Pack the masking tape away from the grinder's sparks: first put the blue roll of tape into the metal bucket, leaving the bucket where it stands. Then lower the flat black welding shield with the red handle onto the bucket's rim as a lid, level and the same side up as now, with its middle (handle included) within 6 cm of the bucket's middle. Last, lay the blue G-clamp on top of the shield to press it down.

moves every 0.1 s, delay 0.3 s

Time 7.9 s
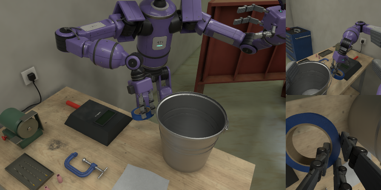C537 R503669444521593470552463423014e412598489 L599573462402508479478477595128e650625537

R500491500
R500482500500501501500
R500471500
R500461500499501502500
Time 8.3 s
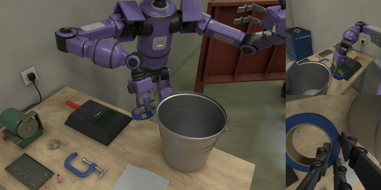C537 R504668444521593469552463423014e412597489 L599573462403508479478477595128e650625537

R500454500499502502500
R500450500500503502500
R500448499500502502500
R501449499500502502500
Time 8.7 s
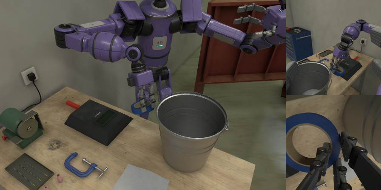C537 R504656444519593468552463423014e412592489 L600573462402508479478477595128e650625537

R502451498500502501500e508480497
R508458494500502501500
R516467487499502500500
R525479479
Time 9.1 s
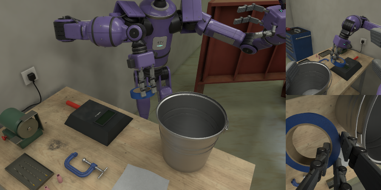C537 R503634444516593467550464421014e414585489 L600573462402508479478477595128e650625537

R533490473500502499500
R539496469500502498500
R541498467499502498500
R541499468499501498500
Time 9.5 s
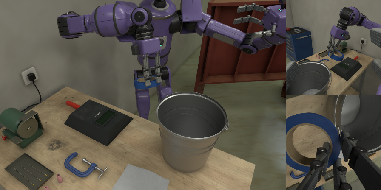C537 R510620438515593467548464420014e422580483 L599573462403508479478477595128e650625537

R541499468499501498500
R541500467499502499500
R540502468499502499500
R536506471499502499500
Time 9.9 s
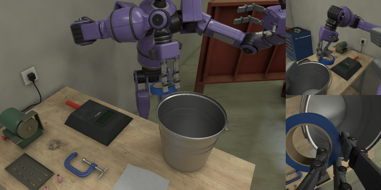C537 R527619425516593467545464419014e440582471 L599573462403508479478477595128e650625537

R528515478
R519526486
R509538494500500500500
R502547499
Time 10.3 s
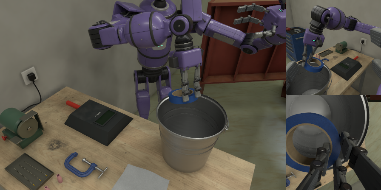C537 R545620412516593468543464417014e460584464 L600573462403508479478477595128e650625537

R499551502501500500500
R497553505
R497553505501500500500e493522500
R497552505
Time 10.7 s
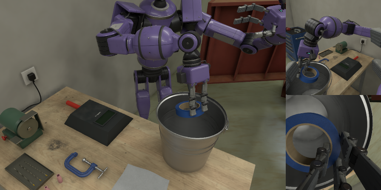C537 R550635408516593467542464417014e465591462 L600573462403508479478477595128e650625537

R498551505501500500500
R498551505
R498548504
R498539503501500500500
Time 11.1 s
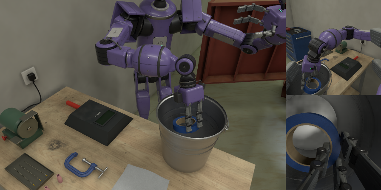C537 R549658410516594469542465416014e462602462 L600573462403508479478477595128e650625536

R499524502
R500512500
R500504500
hold
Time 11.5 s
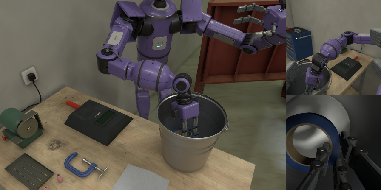C537 R548679412515594470542466416014e462612463 L599573462403508479478477595128e650625536

hold
hold
Re502487498
Re504474497
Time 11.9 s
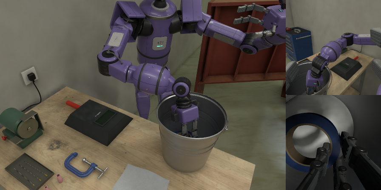C537 R548682412515594470542466416014e462614463 L600573462403508479478477595128e650625537

Re506469497
Re507469497
Re509470498
Re511470499
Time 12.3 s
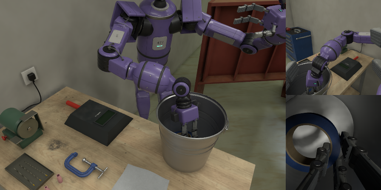C537 R548682412515594470542466416014e462608463 L599573462402508479478477595128e650625537

Re512470500
Re514472501
Re516473502
Re516476502
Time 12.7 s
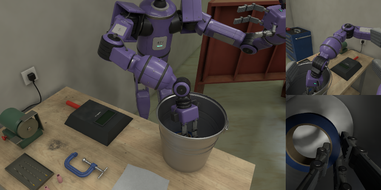C537 R548682411516594470542466416014e466595462 L599573462402508479478477595128e650625537

hold
hold
hold
hold
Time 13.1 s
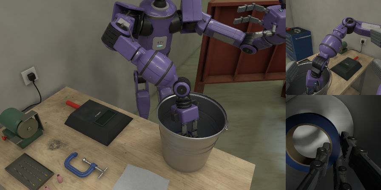C537 R548682412515594470542466416014e472584463 L600573462402508479478477595128e650625537

hold
R501502499
R502506497
R503511495
R503514494
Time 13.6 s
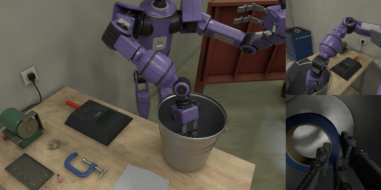C537 R548682412515594470542466416014e473583463 L599573462403508479478477595128e650625537

R502514495
R502512497
R501508499
R500505500
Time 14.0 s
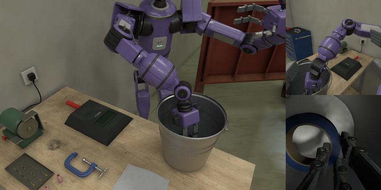C537 R549685410515594470543466416014e475587462 L599573462403508479478477595128e650625537

R500502500
hold
hold
R500501500499500500532
